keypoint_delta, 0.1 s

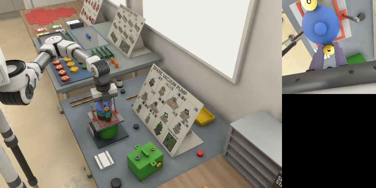R -187 753 893, 0 100 0, 93 0 37, 24. Base. Camera 953, -2 60 80, 100 3 0

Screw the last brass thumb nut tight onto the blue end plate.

R500500500520500517480500483 B500500500
